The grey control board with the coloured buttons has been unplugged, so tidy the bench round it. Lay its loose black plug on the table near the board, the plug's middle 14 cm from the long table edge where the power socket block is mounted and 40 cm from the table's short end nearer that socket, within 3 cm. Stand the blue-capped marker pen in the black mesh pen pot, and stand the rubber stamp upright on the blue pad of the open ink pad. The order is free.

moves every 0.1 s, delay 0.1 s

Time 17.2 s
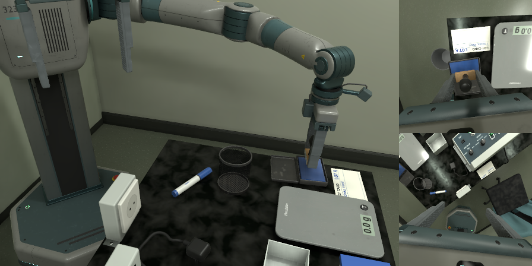C533 R451559382500600500414500450128e372523384 L575638429499600500485500401059e526564500

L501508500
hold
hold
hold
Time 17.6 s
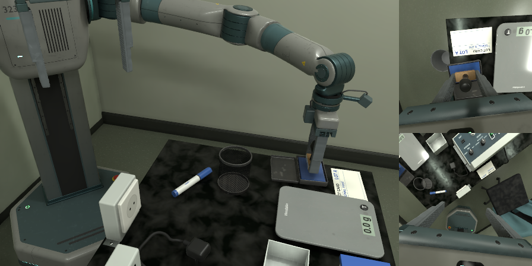C533 R451559382500600500414500450128e372523384 L575641429500600500485500401059e526565499

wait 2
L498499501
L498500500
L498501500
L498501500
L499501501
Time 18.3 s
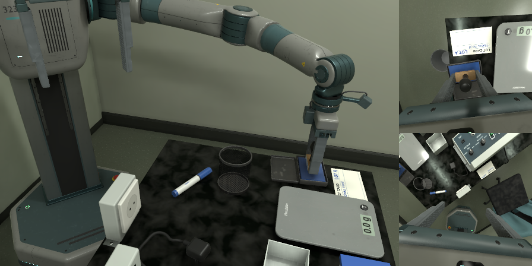C533 R451559382500600500414500450128e372523384 L575641429500600500485500401059e526566499

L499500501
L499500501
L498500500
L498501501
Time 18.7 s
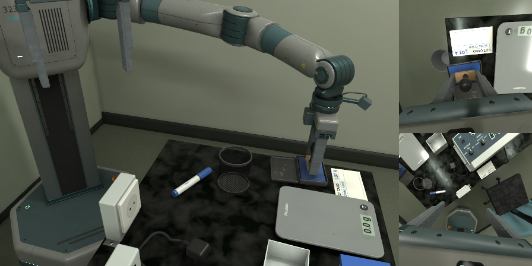C533 R451559382500600500414500450128e372523384 L575642429500600500485500401059e526566499

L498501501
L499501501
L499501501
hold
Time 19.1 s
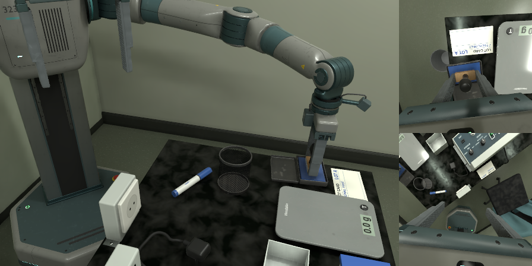C533 R451559382500600500414500450128e372523384 L575643429500600500485500401059e526567499

hold
L498499501
L498499501
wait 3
L498499500
L498500500
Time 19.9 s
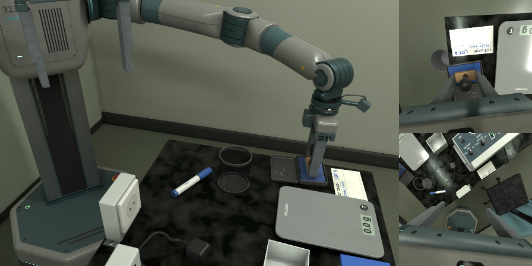C533 R451559382500600500414500450128e372523384 L575644429500600500485500401059e526567499

hold
L499501500
L499498501
hold
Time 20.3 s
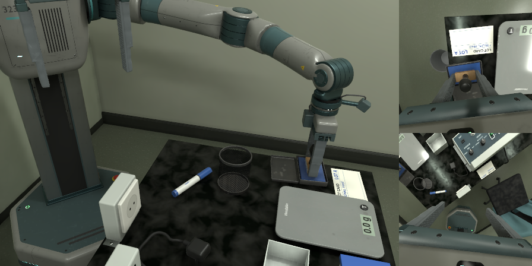C533 R451559382500600500414500450128e372523384 L575644429500600500485500401059e526567499

hold
hold
hold
L498498500
L498499500500500500514
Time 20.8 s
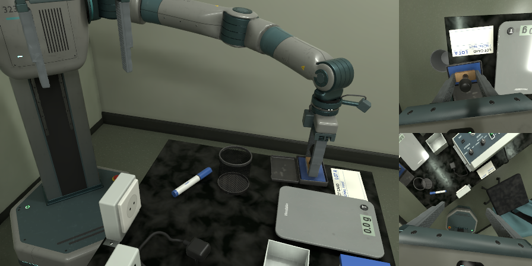C533 R451559382500600500414500450128e372523384 L575644429500600500485500401059e526567499

L498499500500500500511
hold
hold
L499498501500500500510
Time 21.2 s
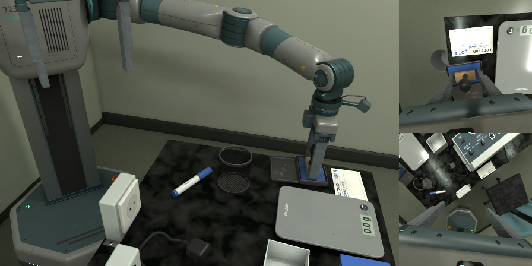C533 R451559382500600500414500450128e372523384 L575644429500600500485500401070e526567499

hold
hold
hold
L498496501
L498492501
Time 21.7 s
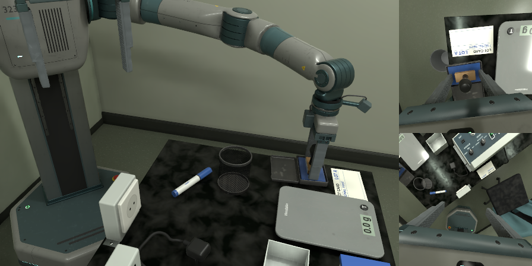C533 R451559382500600500414500450128e372523384 L575644429500600500485500401080e525567498

L498485501
L499478500
L499471500
L498466501
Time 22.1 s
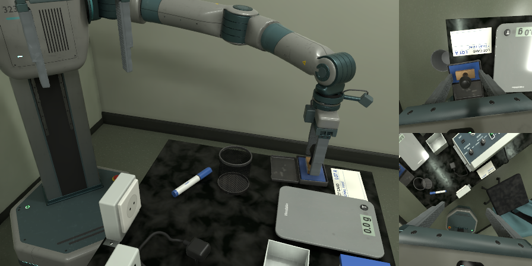C533 R451559382500600500414500450128e372523384 L575639429500600500485500401080e526565499

L497461501
L496458501
L497459500
L498464501
